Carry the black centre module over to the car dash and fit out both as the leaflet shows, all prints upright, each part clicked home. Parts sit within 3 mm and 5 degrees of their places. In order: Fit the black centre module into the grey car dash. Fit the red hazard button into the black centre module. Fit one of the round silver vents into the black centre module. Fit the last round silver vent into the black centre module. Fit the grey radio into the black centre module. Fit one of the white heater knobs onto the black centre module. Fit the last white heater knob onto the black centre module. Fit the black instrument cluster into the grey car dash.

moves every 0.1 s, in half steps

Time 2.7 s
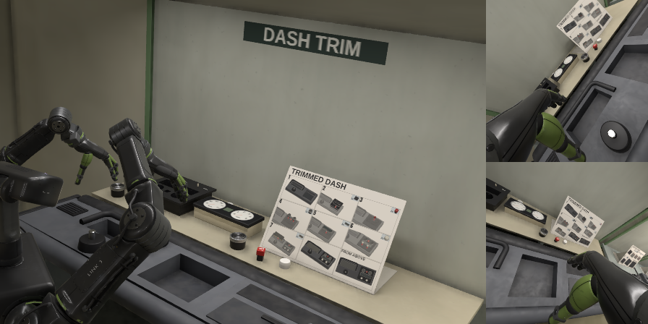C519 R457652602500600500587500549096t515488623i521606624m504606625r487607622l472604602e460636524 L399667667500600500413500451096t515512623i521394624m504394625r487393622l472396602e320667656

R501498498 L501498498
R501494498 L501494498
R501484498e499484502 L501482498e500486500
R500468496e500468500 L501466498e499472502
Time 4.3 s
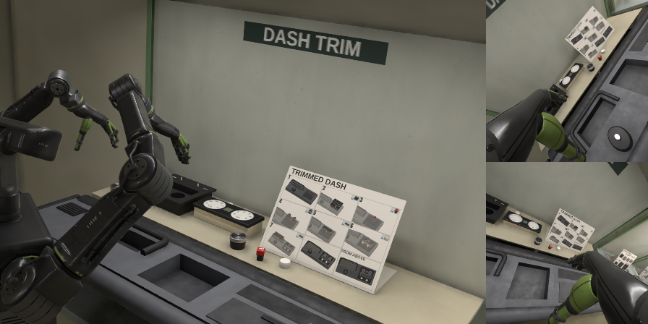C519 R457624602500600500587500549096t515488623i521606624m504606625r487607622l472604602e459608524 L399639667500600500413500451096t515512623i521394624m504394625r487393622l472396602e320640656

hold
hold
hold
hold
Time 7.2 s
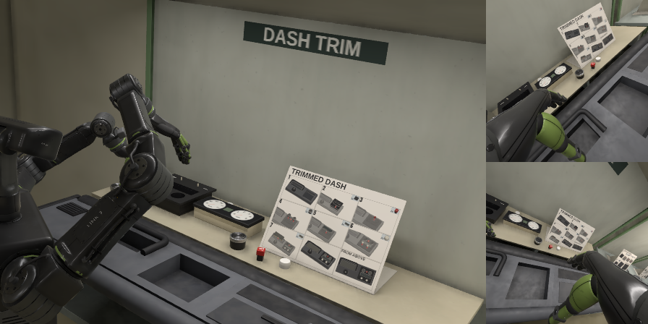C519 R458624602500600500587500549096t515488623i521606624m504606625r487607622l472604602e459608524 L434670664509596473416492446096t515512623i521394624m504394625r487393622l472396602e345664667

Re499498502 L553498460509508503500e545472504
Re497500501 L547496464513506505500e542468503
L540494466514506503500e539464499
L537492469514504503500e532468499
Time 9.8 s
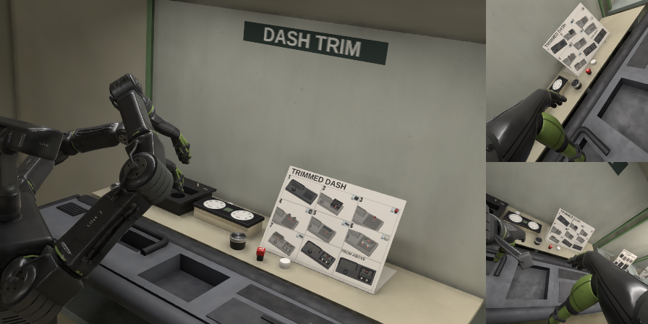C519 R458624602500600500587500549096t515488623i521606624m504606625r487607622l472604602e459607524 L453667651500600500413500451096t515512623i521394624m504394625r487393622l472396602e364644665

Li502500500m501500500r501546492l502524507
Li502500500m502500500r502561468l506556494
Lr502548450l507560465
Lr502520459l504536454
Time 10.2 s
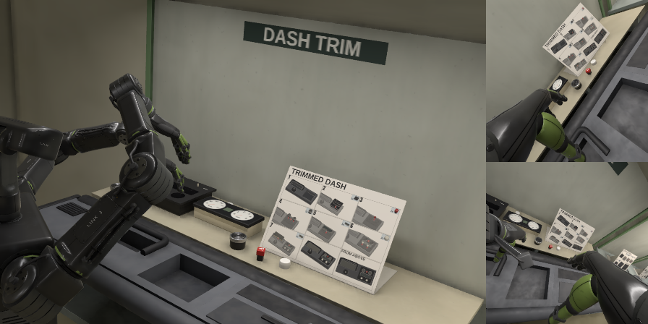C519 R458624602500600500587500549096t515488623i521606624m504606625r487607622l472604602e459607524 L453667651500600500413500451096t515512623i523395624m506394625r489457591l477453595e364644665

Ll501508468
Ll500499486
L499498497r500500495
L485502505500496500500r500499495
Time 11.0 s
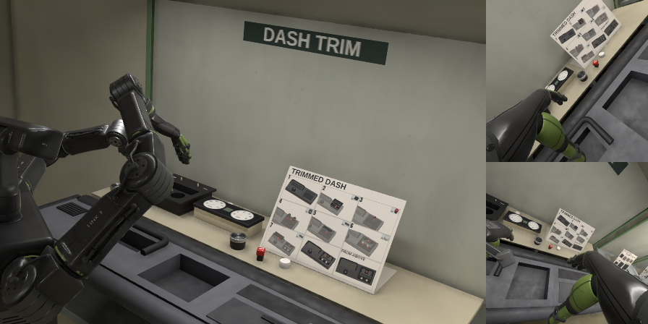C519 R458624602500600500587500549096t515488623i521606624m504606625r487607622l472604602e459607524 L445670657500600499418500443096t515512623i523394624m506394625r490460567l478461560e353648667

L411524550499472502500
L414524549499472502500
L414524549499472502500
L416524550499472502500
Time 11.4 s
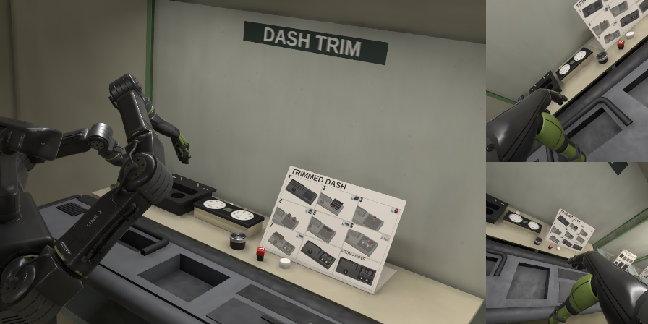C519 R457624602500600500587500549096t515488623i521606624m504606625r487607622l472604602e459607524 L423677670500600498434499425096t515512623i523394624m506394625r490460567l479461560e336654665

L416526550499472502500
L416526550499474502500
L416526550499472502500
L416526550499472502500
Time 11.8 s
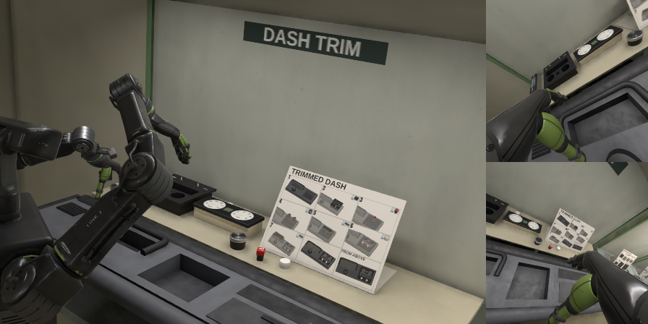C519 R457624602500600500587500549096t515488623i521606624m504606625r487607622l472604602e459607524 L404683682500600497451497413096t515512623i523394624m506394625r490460567l479461560e320660659

L416526550499472502500
Re497498503 L416526550500472500500e447524465
L416526550500472500500
L416524548499474502500
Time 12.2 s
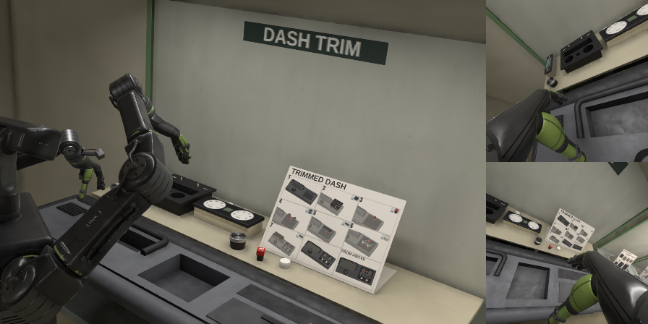C519 R457624602500600500587500549096t515488623i521606624m504606625r487607622l472604602e459607524 L386690693500600496471497404096t515512623i523394624m506394625r490460567l479461560e308664652

L414524547499472502500
L416524550499472502500
L419524551499472502500e475512476
L433520542500478500500e480510480
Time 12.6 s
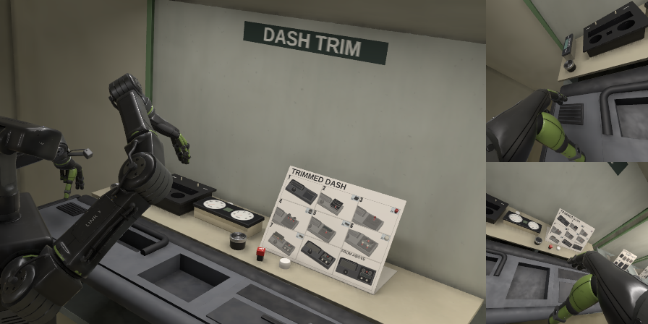C519 R457624602500600500587500549096t515488623i521606624m504606625r487607622l472604602e459607523 L367696704500600495491495401096t515512623i523394624m506394625r490460567l479461560e301667645

L452514527500484500500e488506487
L472506513
L490500503502496501500
hold
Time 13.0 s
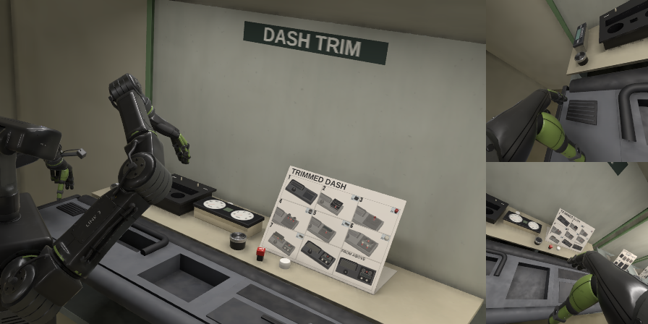C519 R457624602500600500587500549096t515488623i521606624m504606625r487607622l472604602e459607523 L360698709501600495499495400096t515512623i523394624m506394625r490460567l479461560e299668643

hold
hold
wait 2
L503498499
hold
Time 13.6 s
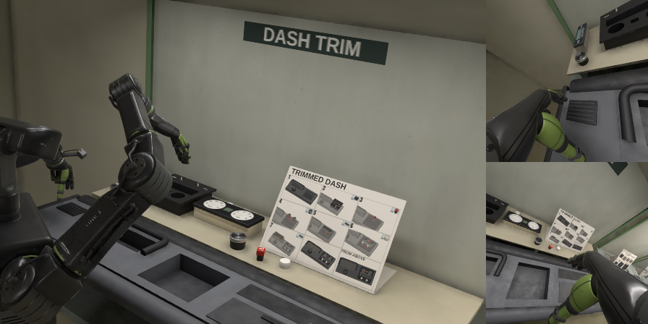C519 R457624602500600500587500549096t515488623i521606624m504606625r487607622l472604602e459607524 L360698709500600495499495400096t515512623i523394624m506394625r490460567l479461560e299668643

hold
hold
L501496498 B500503496
B499509488
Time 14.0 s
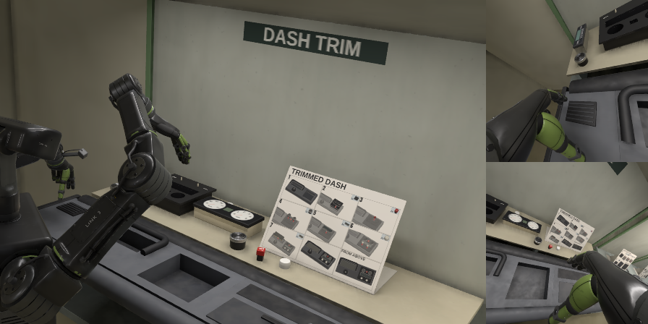C519 R458624602500600500588500548096t515488623i521606624m504606625r487607622l472604602e459607524 L362698709500600495498495400096t515512623i523394624m506394625r490460567l479461560e299667644

B498518478
B497527467
B497534458
B497541449
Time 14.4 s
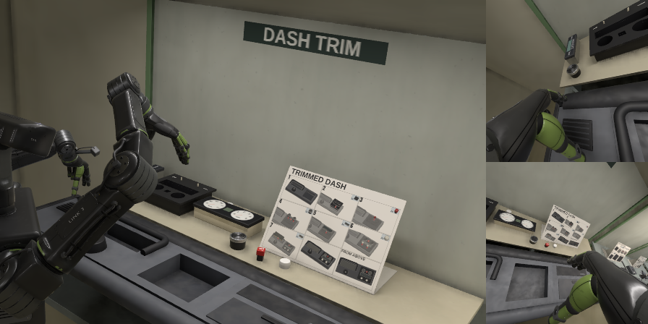C519 R457624603500600500592500539096t515488623i521606624m504606625r487607622l472604602e451607525 L373698720500600495488495401096t515512623i523394624m506394625r490460567l479461560e304667659

B497546443
B496550437
B496553434
B497555432
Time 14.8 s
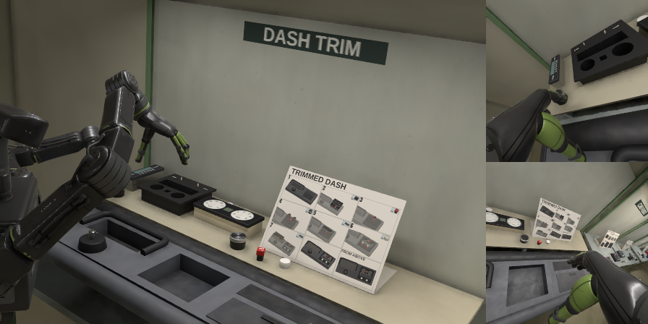C519 R457624605500600500598500520096t515488623i521606624m504606625r487607622l472604602e437607529 L397698736499600495469495405096t515512623i523394624m506394625r490460567l479461560e317667689

B497555432
B497553434
B497550437
B497546442
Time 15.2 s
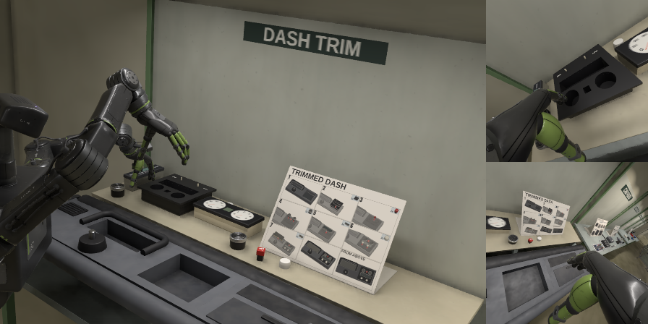C519 R457624608500600500600500502096t515488623i521606624m504606625r487607622l472604602e422607536 L422698747498600495452495412096t515512623i523394624m506394625r490460567l479461560e337667717

B497541449
B497534457
B497526466
B498519476
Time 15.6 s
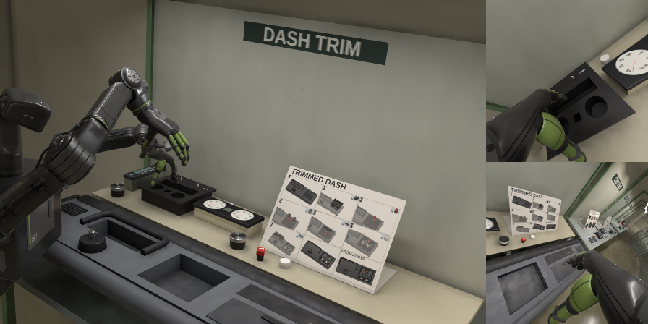C519 R458624609500600500599500488096t515488623i521606624m504606625r487607622l472604602e414608542 L443698751497600496440495420096t515512623i523394624m506394625r490460567l479461560e354667734

B499511487
hold
hold
hold
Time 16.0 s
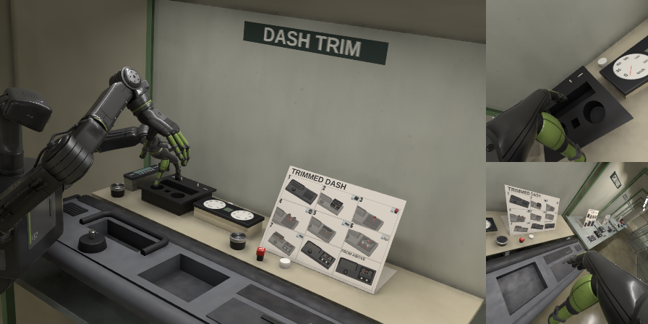C519 R458624608500600500599500487096t515488623i521606624m504606625r487607622l472604602e412608544 L445698751497600496439495421096t515512623i523394624m506394625r490460567l479461560e357667736

hold
hold
hold
hold
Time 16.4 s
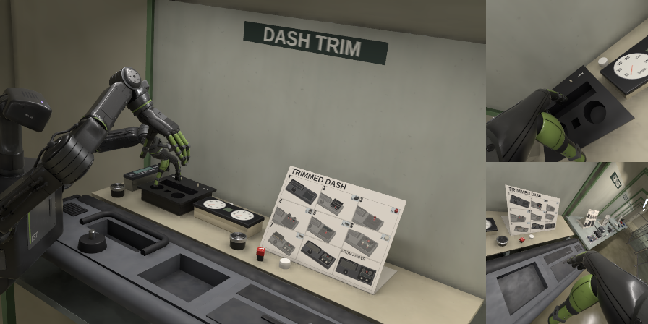C519 R458624609500600500599500487096t515488623i521606624m504606625r487607622l472604602e412607544 L445698752497600496439495421096t515512623i523394624m506394625r490460567l479461560e357667736

hold
hold
hold
hold
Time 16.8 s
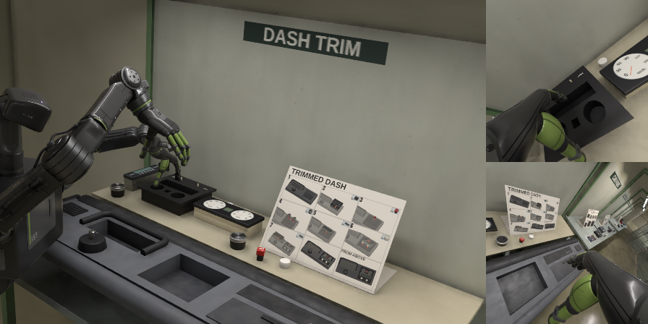C519 R458624608500600500599500487096t515488623i521606624m504606625r487607622l472604602e412607544 L445698751497600496439495421096t515512623i523394624m506394625r490460567l479461560e357667736

L496512500
L493526502
L493540502
L496544500
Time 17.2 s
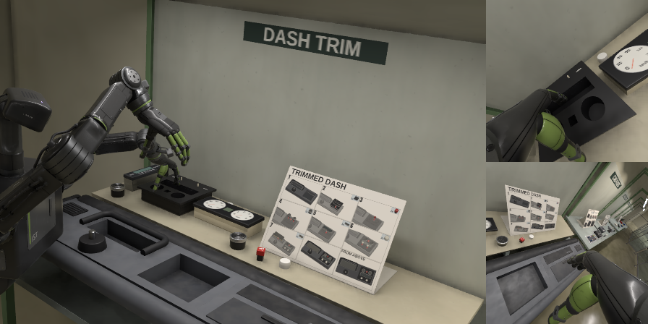C519 R458624608500600500599500487096t515488623i521606624m504606625r487607622l472604602e412607544 L444705752497600496439495421096t515512623i523394624m506394625r490460567l479461560e355668736

L498536499
L500522500
L501508498500500500500
hold
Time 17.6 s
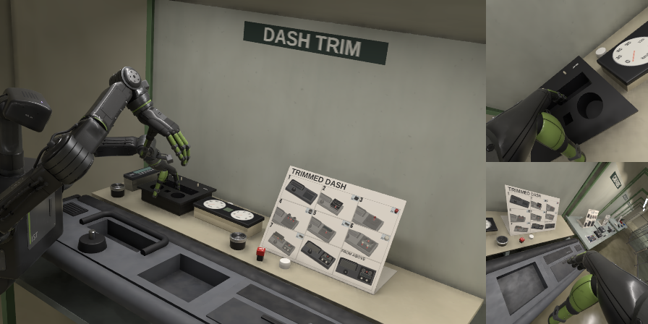C519 R458624608500600500599500487096t515488623i521606624m504606625r487607622l472604602e412607544 L444709752497600496439495421096t515512623i523394624m506394625r490460567l479461560e354667736

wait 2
L498500499
Lt500495501i500507501m500506500
L498500499t500488501i500515501m500512500
Lt500487501i501514501m500512500
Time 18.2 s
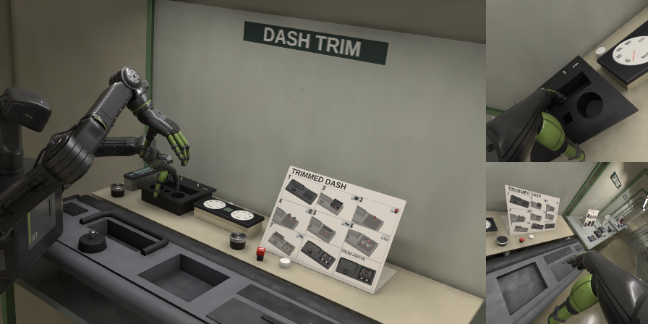C519 R458624608500600500599500487096t515488623i521606624m504606625r487607622l472604602e412607544 L444710752497600496439495421090t515506624i523403626m506400625r490460567l479461560e353667736

Lt500487500i501507500m500512500
Lt500493501i500504501m500502500r500500499l500499499
Lt500478502i499511501m500508500r500500497l501499498
Lt501464499i498519501m500516499l501500497
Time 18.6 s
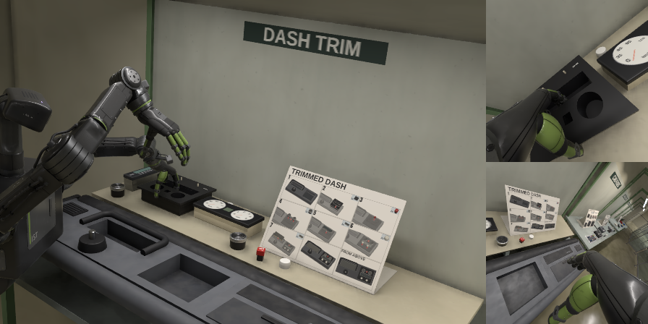C519 R458624608500600500599500487096t515488623i521606624m504606625r487607622l472604602e412607544 L444710752497600496439495421083t515502624i524405625m506404625r490460565l479461559e353667736

Lt502460498i499521501m500518499r500500497l501500497
Lt502459497i499523500m500520498r500500497
Lr500500497l501500498
Lr500500497l500500498
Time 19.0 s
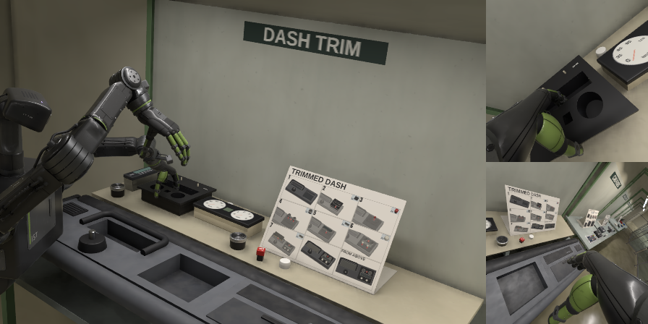C519 R458624608500600500599500487096t515488623i521606624m504606625r487607622l472604602e412607544 L444710752497600496439495421081t515502625i524405625m506405625r490460561l479461556e353667736

Lr500500497l500500498
hold
L501494498r500499497l500499498
L500484496
L500470496
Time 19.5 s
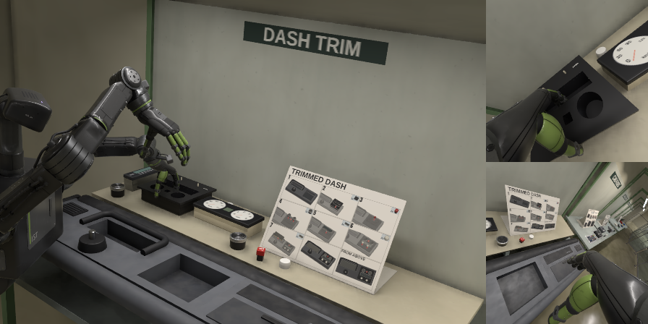C519 R458624609500600500599500487096t515488623i521606624m504606625r487607622l472604602e412607544 L444709752497600496439495421081t515502625i524405625m506405625r490460558l479460553e354667736

L500452494500502500500r500499499l500499498
L502434490503506499500e510506502
L504418478503514497500
R497498497 L508414467503522497500r499498499l500499500
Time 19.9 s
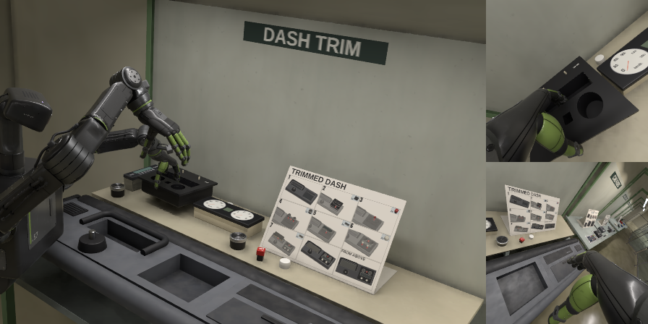C519 R458624609500600500599500487096t515488623i521606624m504606625r487607622l472604602e412607544 L444700751496600495437494423081t515502625i524405625m506405625r490459557l478459551e356668736

L513434458503530499500
L515460452503534499500
L518480447503538499500
L518488445503538497500
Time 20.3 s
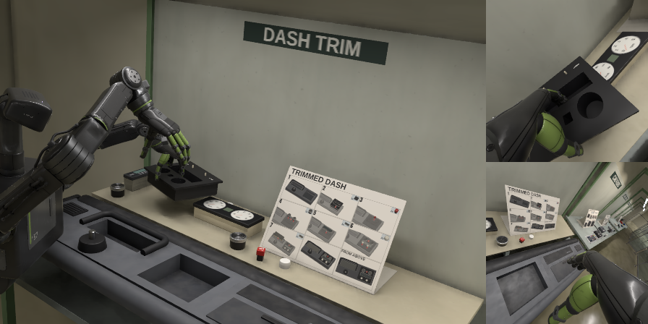C519 R459624609500600500599500487096t515488623i521606624m504606625r487607622l472604602e412607544 L448689740494600497419493442081t515502625i524405625m506405625r490457556l478458551e360666737

L518492447503538497500
L518492447503538497500t504459496i498522500
L516494446503538497500
L516494446501538498500e510504502
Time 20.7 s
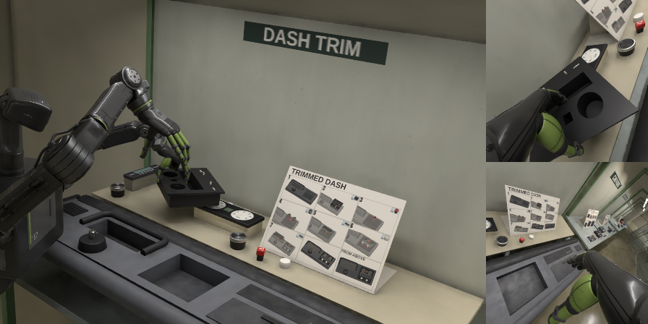C519 R459624609500600500599500487096t515488623i521606624m504606625r487607622l472604602e412607544 L452689729493600500405494468081t516501625i524405625m506405625r490457556l478458551e362666737

L514492445501538498500e515504501
L514490445501538496500e515500501
L514492445501538496500e515496501
L516494446501538496500e519496501
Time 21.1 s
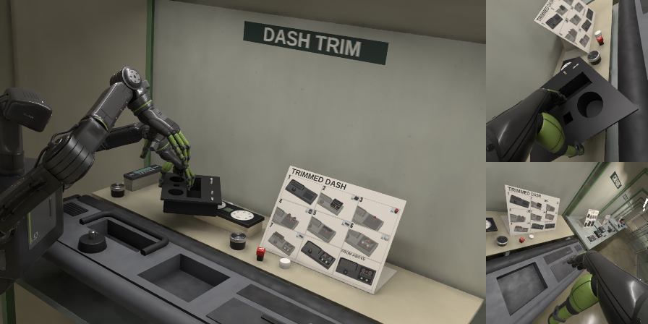C519 R459624609500600500599500487096t515488623i521606624m504606625r487607622l472604602e412608544 L456689718493600502400493497081t516501624i524405625m506405625r490457556l478458551e367665737

L515494448501538496500
L513494447501536498500
L513492447501536498500t501460497
L514492445500538496500
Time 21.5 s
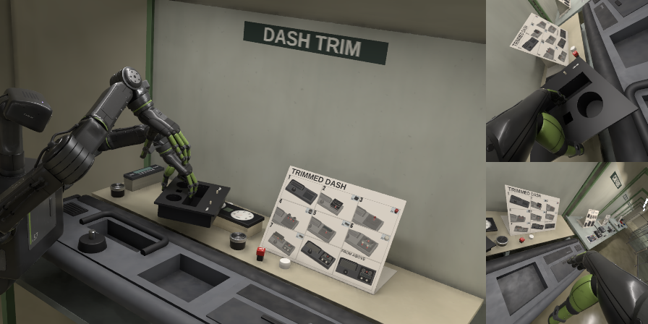C519 R459624609500600500599500487096t515488623i521606624m504606625r487607622l472604602e412608544 L460689707493600505404492525081t516501624i523405625m506405625r490457556l478458551e374663737

L514492445500538496500
L514492445499538497500
L514492445499538497500
L516492446500538496500
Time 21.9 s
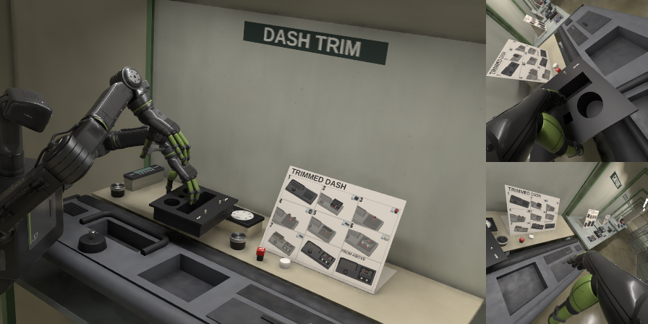C519 R459624608500600500599500487096t515488623i521606624m504606625r487607622l472604602e412608544 L463689695494600507415491552081t516501624i524405625m506405625r490457556l478458551e382661737

L514492445500538496500
L514492445499536497500
L514492445499536497500
L514492445497538497500
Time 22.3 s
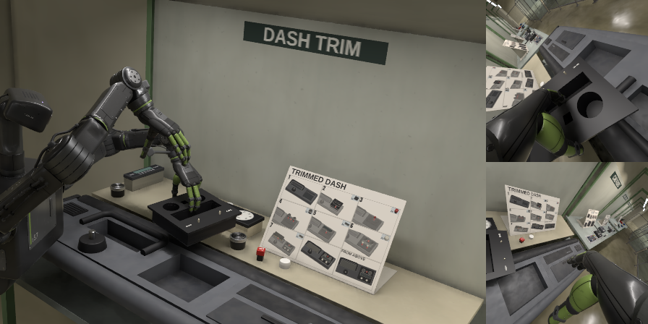C519 R459624608500600500599500487096t515488623i521606624m504606625r487607622l472604602e412607544 L467689684497600509433491574081t516501624i524405625m506405625r490457556l478458551e392658734

L513492447497538497500
L511492448498538495500e538486484
L511492447498538495500e541482481
L516490446497538497500
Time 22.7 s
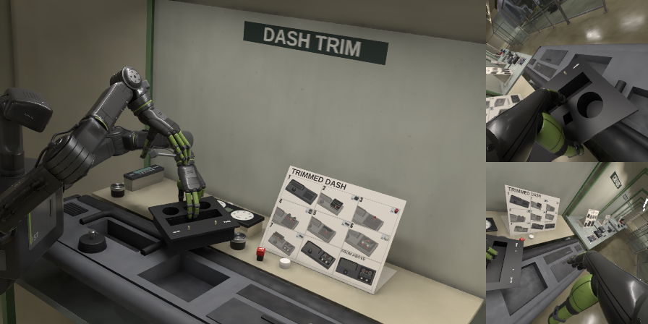C519 R459624609500600500599500487096t515488623i521606624m504606625r487607622l472604602e412607545 L471689673501600510457492590081t516501624i524405625m506405625r490457556l478458551e402655730

L514492445497538497500
L512492445497536497500
L512492445497536497500
L514492445497538497500
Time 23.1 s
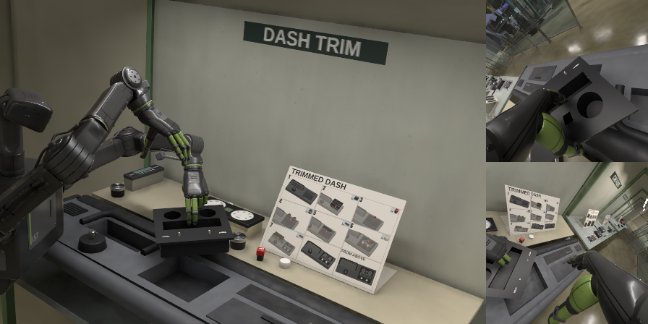C519 R459624608500600500599500487096t515488623i521606624m504606625r487607622l472604602e412607545 L475689661505599509484492598081t516501624i524405625m506405625r490457556l478458551e413653724

L513492447497538497500
L511494448496538499500
L512492449496538499500
L514492450496538499500
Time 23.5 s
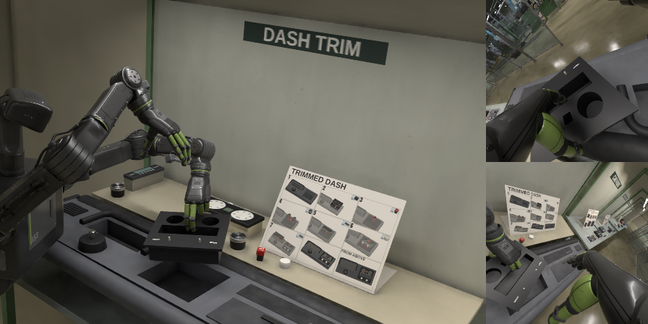C519 R459624608500600500599500487096t515488623i521606624m504606625r487607622l472604602e412607545 L478689650508599507514492599081t515501624i524405625m506405625r490457556l478458551e424653715

L513492447496536499500
L511492447498536499500e546492445
L513494447498538499500e543490441
L514496450498538499500
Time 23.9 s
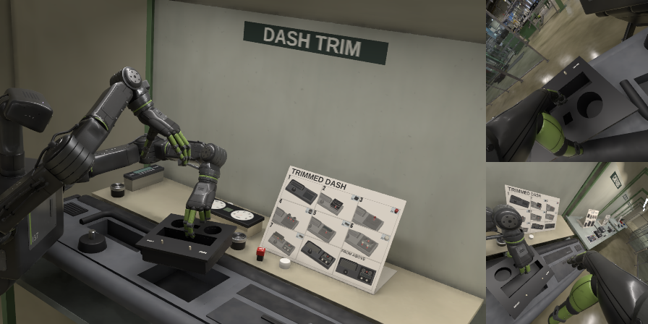C519 R459624608500600500599500487096t515488623i521606624m504606625r487607622l472604602e412607545 L482689638510599505541491591081t515501624i524405625m506405625r490457556l478458551e434651703

L513502454498534499500
L511504459498528499500
L505500476498516499500
hold
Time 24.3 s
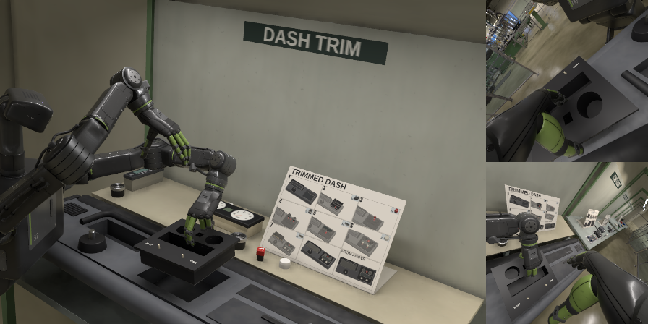C519 R459624608500600500599500487096t515488623i521606624m504606625r487607622l472604602e412607545 L485691630512599503559490580081t515501624i524405625m506405625r490457556l478458551e440652692

hold
L496492500497500503500
hold
hold
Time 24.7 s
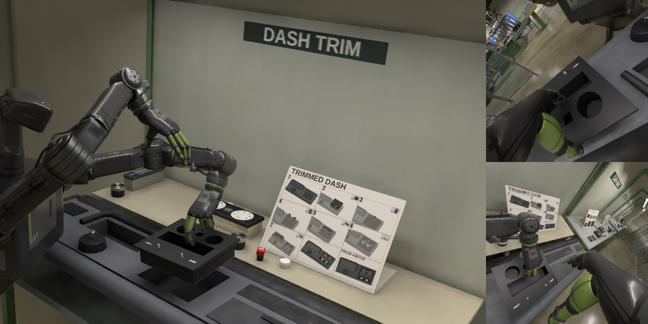C519 R458624609500600500599500487096t515488623i521606624m504606625r487607622l472604602e412607545 L485691631512599503559491580081t515501624i524405625m506405625r490457556l478458551e440652692

hold
hold
L494492498
hold
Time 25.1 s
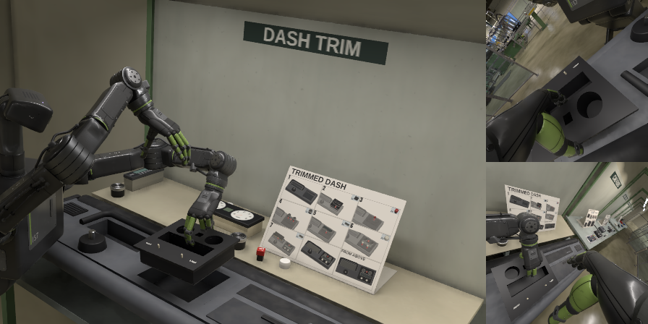C519 R459624608500600500599500487096t515488623i521606624m504606625r487607622l472604602e412607545 L485691631512599503559491580081t515501624i524405625m506405625r490457556l478458551e440652692

L494492498
hold
hold
hold
L498514495497502501500
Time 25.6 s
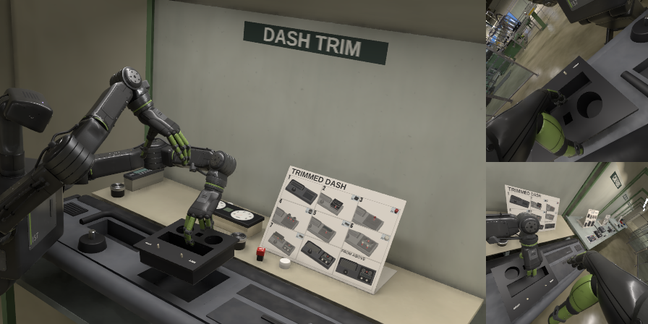C519 R459624608500600500599500487096t515488623i521606624m504606625r487607622l472604602e412607545 L485691630512599503559491580081t515501624i524405625m506405625r490457556l478458551e440652693

L496534492497504501500
L496536494
L497520497
L496506499
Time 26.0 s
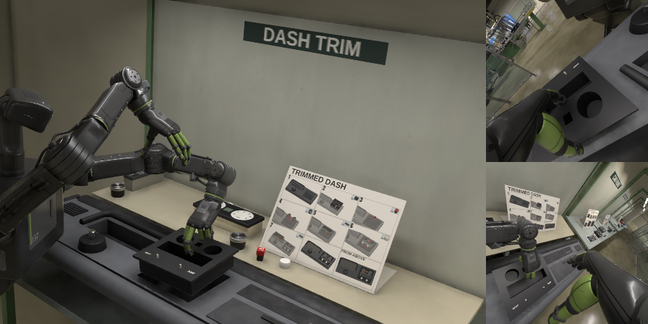C519 R459624608500600500599500487096t515488623i521606624m504606625r487607622l472604602e412607545 L485699630512599503560491579081t515501624i524405625m506405625r490457556l478458551e440656693

L496496499
hold
hold
hold
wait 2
